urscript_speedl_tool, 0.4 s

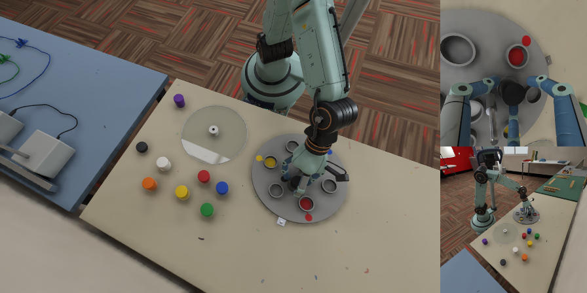R 194 661 178, -13 92 -37, -97 -20 -16, 54, tips 0 -35 146, 30 17 146, -31 18 146. Base. Camera 703, -5 91 42, 100 6 0

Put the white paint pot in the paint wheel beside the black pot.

speedl(in_tool([0.017, 0.095, -0.120, -0.03, -0.02, 0.09]), a=5)
rq_move(158)
set_thumb([0.000, 0.000, 0.000])
set_index([0.000, 0.000, 0.000])
set_middle([0.000, 0.000, 0.000])
set_base([0.000, 0.000, 0.000])
